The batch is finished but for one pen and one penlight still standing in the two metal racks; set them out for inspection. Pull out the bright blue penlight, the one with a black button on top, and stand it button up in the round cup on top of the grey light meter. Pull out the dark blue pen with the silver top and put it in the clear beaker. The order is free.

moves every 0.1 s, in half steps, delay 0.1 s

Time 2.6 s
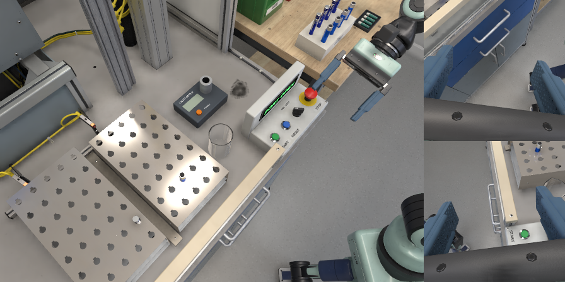C563 R570629338440557445428490568094e649593309 L551639223491563577597523493094e630594169

hold
R500494500 L498494500
R498478500e493480496 L498478500e498480502
R496458499e487460493 L496456499e498458502
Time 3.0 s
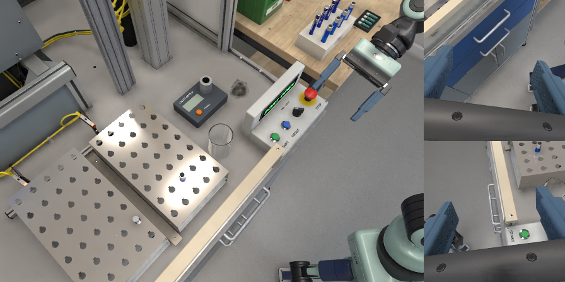C563 R570629338440557445428490568094e649593309 L551639223491563577597523493094e630594169

R494440501500500502500e484442490 L494438501500500502500e498440502
R492434500e482438490 L492434500e498434500
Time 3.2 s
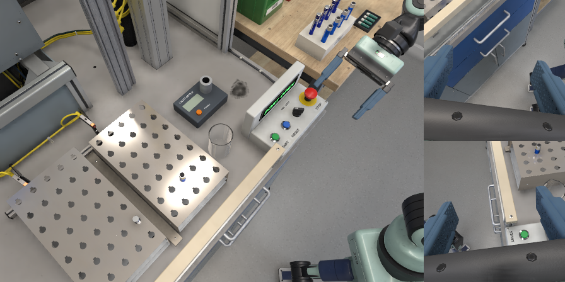C563 R571626338439557445428489568094e649591309 L551636223490563577597524493094e630592169

R494440499e482440490 L496440501e498436500
R500450500e482444488 L502450500e500438500
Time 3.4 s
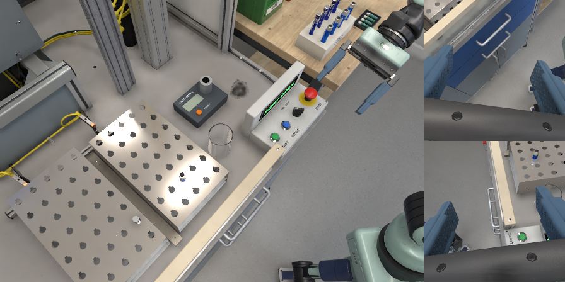C563 R570622338439557445428489568094e647586308 L550632223490563577597524493094e630586169

R506468499500500498500e484452488 L506468499e500446500
R506484501e488470491 L506486499500500498500
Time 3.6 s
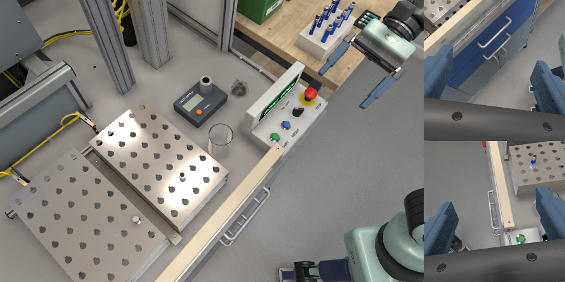C563 R569616338439557445428489568094e646582307 L550626223490563577597524493094e630581169

R504498501
hold
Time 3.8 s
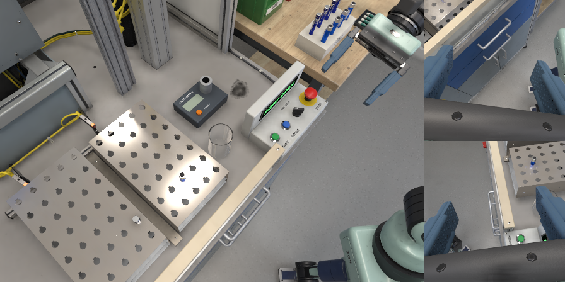C563 R570614338439557445428489568094e645578306 L551624223490563577597524493094e630577169

hold
hold
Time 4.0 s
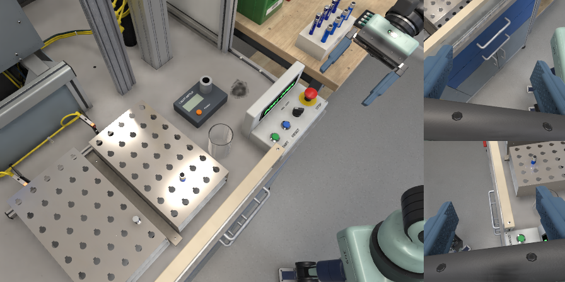C563 R569615337440558445428490568094e644578306 L550625223491563577597523493094e630577169

hold
R474506488500502498500
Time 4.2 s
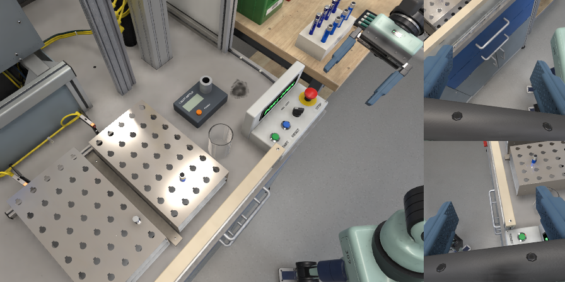C563 R571615338439557445428490568094e644578306 L552624223490563577597523493094e630577169

R458516478501504496494
R433526462501506494500
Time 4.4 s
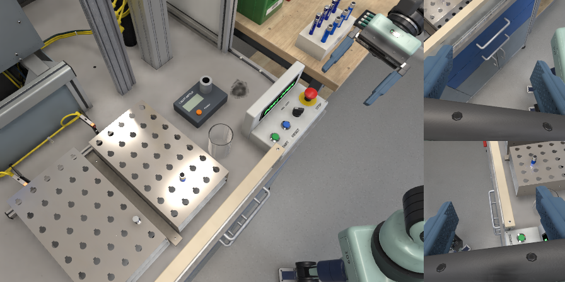C563 R570615337440558445428490568094e644578306 L551624223491563577597523493094e630577169

R412536453501508494497
R394542445502510492500 L498500500
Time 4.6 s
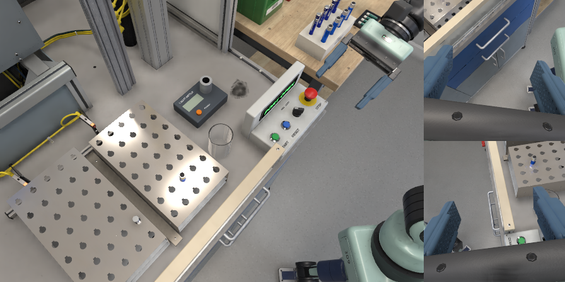C563 R565616335440559446429491569088e644577305 L551624223491563577597523493094e630577169

R384544441504512493496
R383546438504512493500
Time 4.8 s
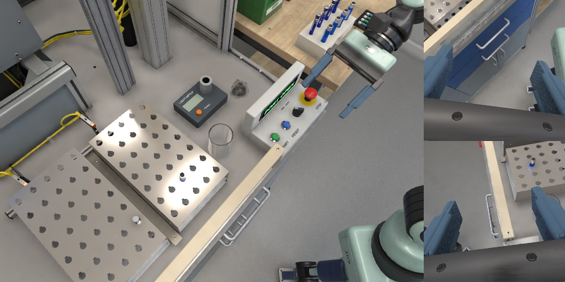C563 R557620331440560448430492571084e642577305 L551624223490563577597523493094e630577169

R383546436504512493496
R383546436502512492500
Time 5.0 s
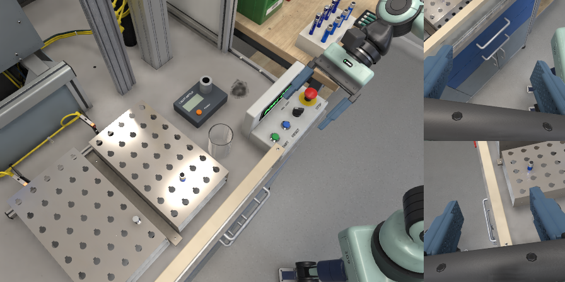C563 R550623327440562450432492573080e639577306 L551624223490563577597523493094e630577169

R381546438502512492496
R381546438502512492500
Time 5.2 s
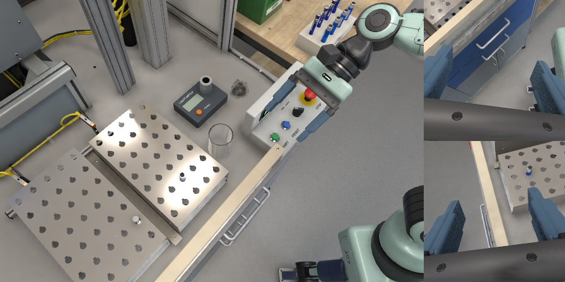C563 R538627321439564453434494575076e635576307 L551624223490563577597523493094e630577169

R383546438502512492496
R383546438502512492500
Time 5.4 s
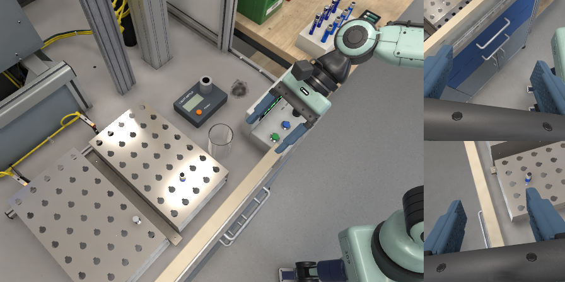C563 R529631316440566455437495577072e629576309 L551624223490563577597523493094e630577169

R383546436502512492496
R381546438504512493500
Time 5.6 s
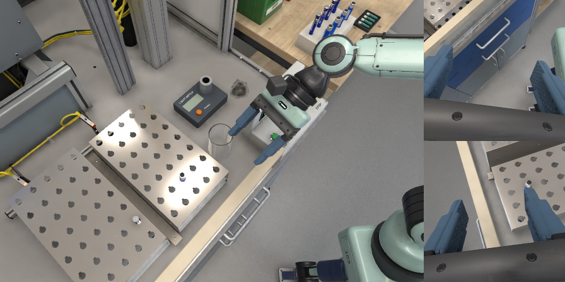C563 R519635311440567457439496579068e622577310 L551624223490563577597523493094e630577169

R381546438504512493496
R381546438504512493500
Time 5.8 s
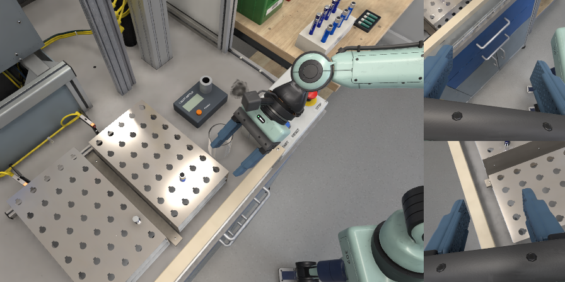C563 R510639307441569459441497581064e615578312 L551624223490563577597523493094e630577169

R381546436502512492496
R381546436502512492500
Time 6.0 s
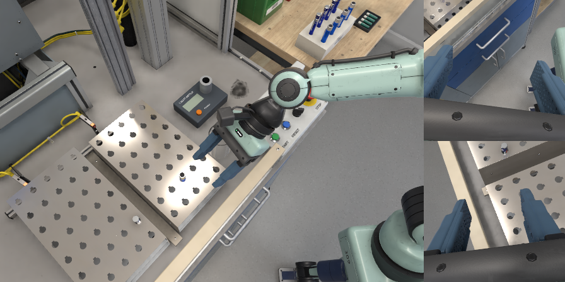C563 R501643302441571462444498583060e606580313 L551624223490563577597523493094e630577169

R381546436502512492497
R384544441504512493500
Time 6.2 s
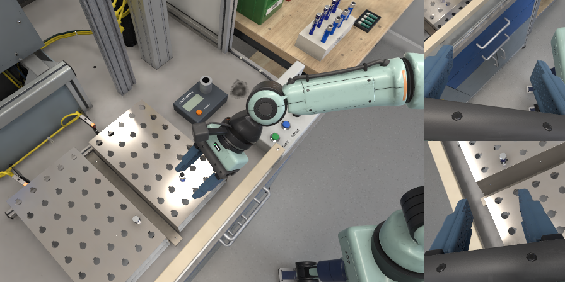C563 R491646297442573464446499584056e597583313 L551624223490563577597523493094e630577169

R392542444504512493500
R412536453503510495500
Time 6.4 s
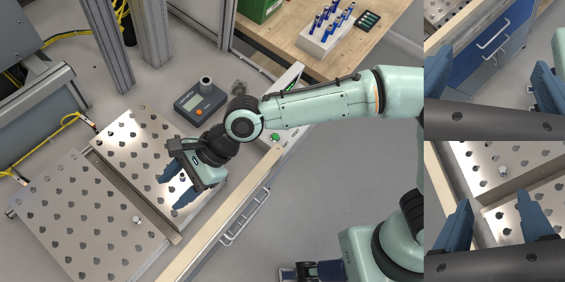C563 R482650292442574466449500586053e588587311 L551624223490563577597523493094e630577169

R434528464501508496500
R461516481
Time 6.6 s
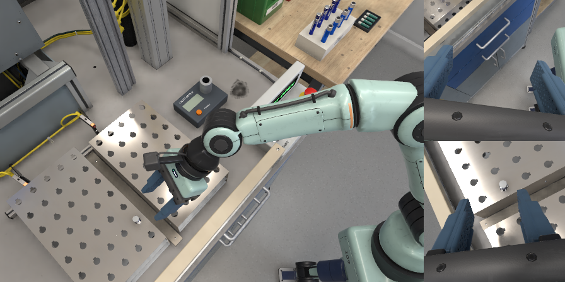C563 R475652289443576468451500587053e580591308 L551624223490563577597523493094e630577169

R479506491500502500503
hold
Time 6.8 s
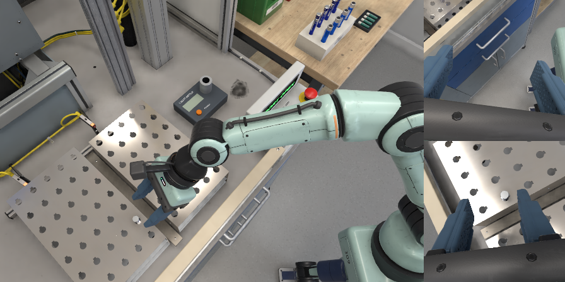C563 R470655285443576469453500588053e576593306 L551624223490563577597523493094e630577169

R498500500500500500495
hold
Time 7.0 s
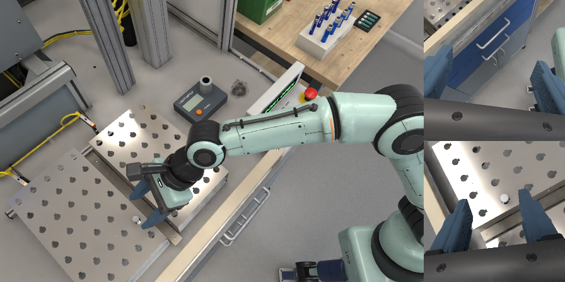C563 R469655285443576470453500588056e575593306 L551624223490563577597523493094e630577169

hold
R500500500
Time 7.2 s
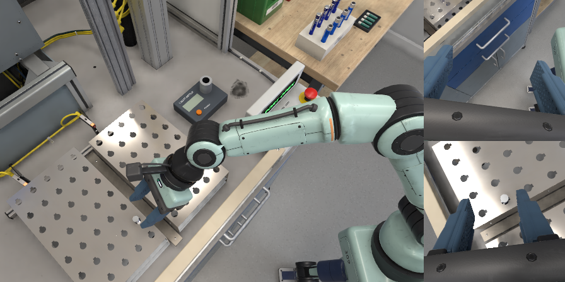C563 R469655285443576470453500588052e575593306 L551624223490563577597523493094e630577169

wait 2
R490516498500500500495
R478532497500500500489
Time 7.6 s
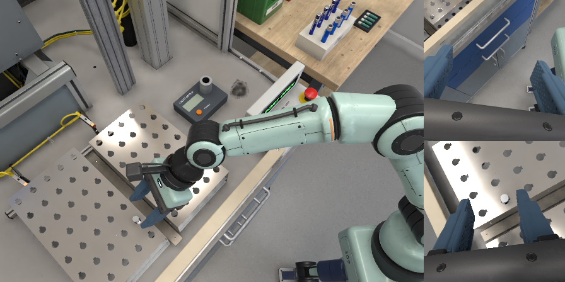C563 R469655285443576470453500588052e575594306 L551624223491563577597523493094e630577169

R468550497
R462558495500500500495
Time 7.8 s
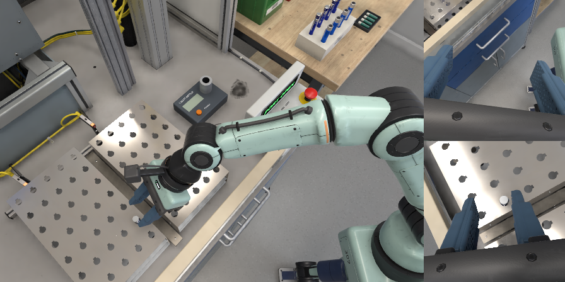C563 R467658285443577470453500588041e574595305 L551624223490563577597523493094e630577169

R464560496
R470558497
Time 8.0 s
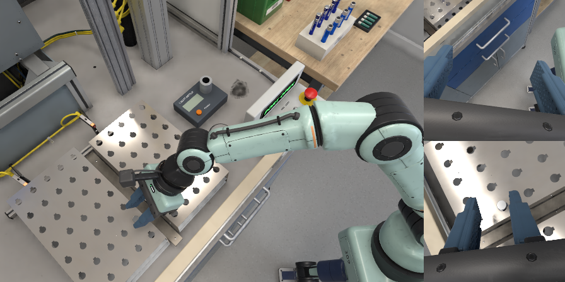C563 R464663284443577469453500588036e570598305 L551624223490563577597523493094e630577169

R480554497
R488548499
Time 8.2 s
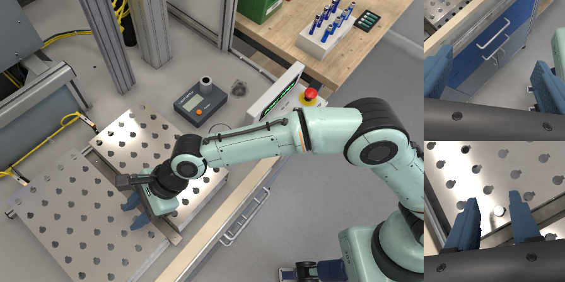C563 R461667284443577469453500588036e567601305 L551624223490563577597523493094e630577169

R494542499
R498536500
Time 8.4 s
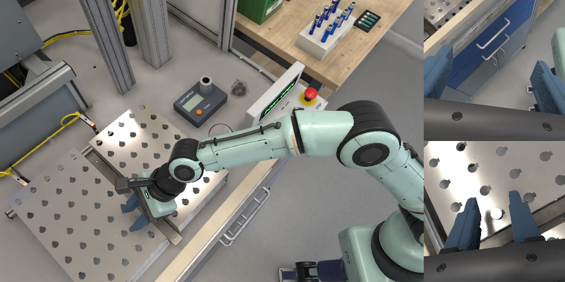C563 R460671284443577470453500588036e565603305 L551624223490563577597523493094e630577169

R500526500
hold
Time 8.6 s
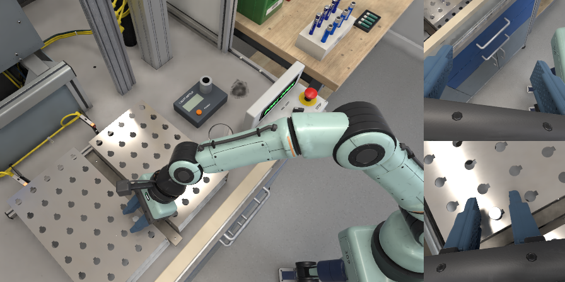C563 R460674284443577470453500588036e564604305 L551624223490563577597523493094e630577169

hold
R500500500500500500471
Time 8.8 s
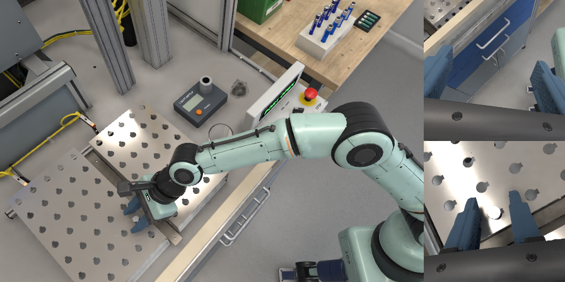C563 R460675284443577469453500588036e564605305 L551624223490563577597523493094e630577169

hold
hold
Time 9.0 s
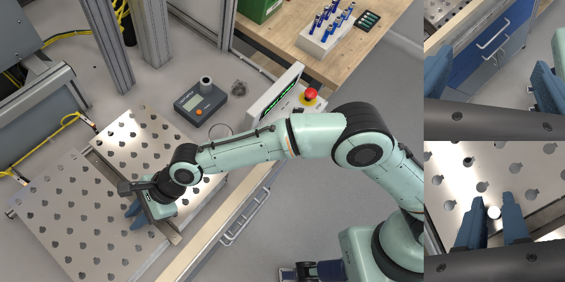C563 R460675284443576469453500588014e564605305 L551624223490563577597523493094e630577169

hold
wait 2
R500476500
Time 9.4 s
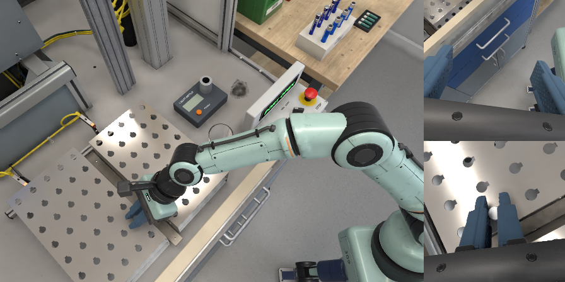C563 R460675284443577470453500588014e564605305 L551624223490563577597523493094e630577169

R500450500
R500414500
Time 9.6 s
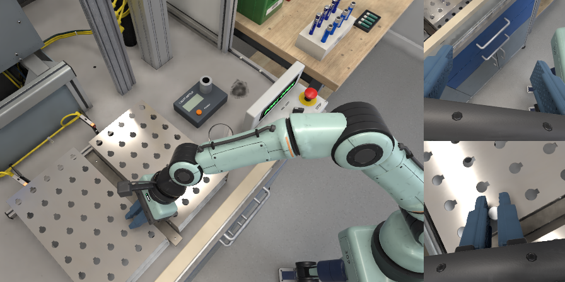C563 R460675284443577470453500588014e564605305 L551624223491563577597523493094e630577169

R500392498
R500378498
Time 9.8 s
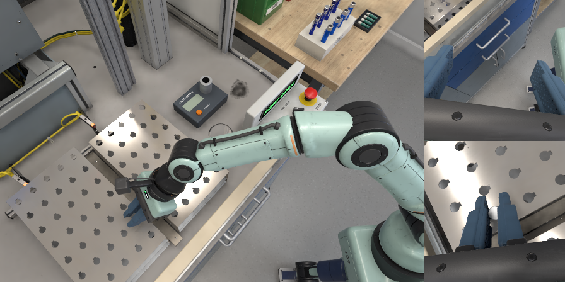C563 R460669284443577470453500588014e565603304 L551624223490563577597523493094e630577169

R500376500
R500394500
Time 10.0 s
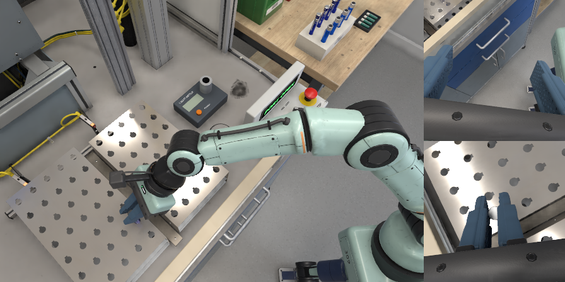C563 R460660284443577470453500588014e567600303 L551624223490563577597523493094e630577169

R500418500
R500452500
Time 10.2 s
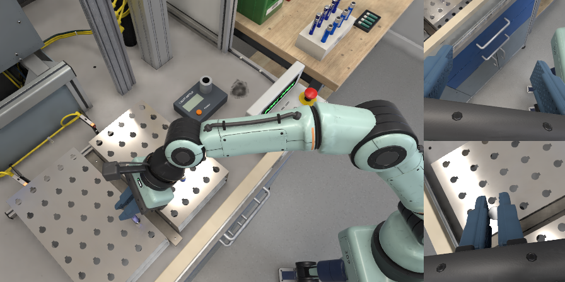C563 R460650284443577470453500588014e568598302 L551624223490563577597523493094e630577169

R500476500
hold
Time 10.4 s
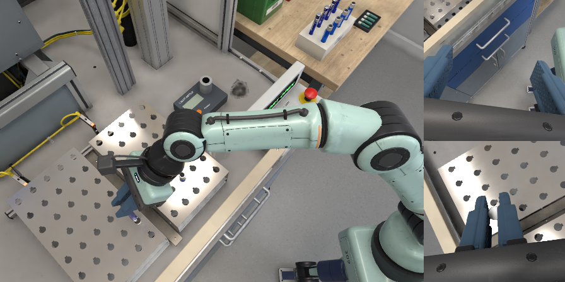C563 R460646284443577470453500588014e569598301 L551624223490563577597523493094e630577169

hold
hold
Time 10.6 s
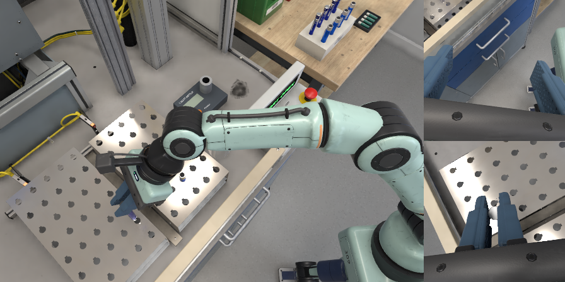C563 R460644284443577469453500588014e569598301 L551624223491563577597523493094e630577169

hold
R515500516500502500500
R532500532500506500500
